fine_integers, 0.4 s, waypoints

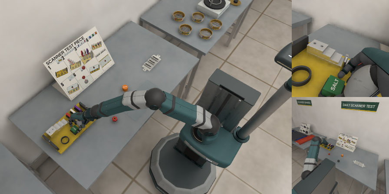R 460 -616 48, 44 0 -90, 0 -100 0, 27, tips 15 17 125, 15 76 125, 7 43 74. Base. Camera 684 15 1301, -45 -30 -85, -61 79 5
45993,-61588,4779,-30587,-33,-7074,2707,1509,1741,12468,1466,7569,12532,668,4327,7432,0,0,0

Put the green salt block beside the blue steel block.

45131,-60712,9456,-30610,-9,-7048,2718,1492,1738,12467,1447,7613,12534,668,4328,7446,-13,0,0
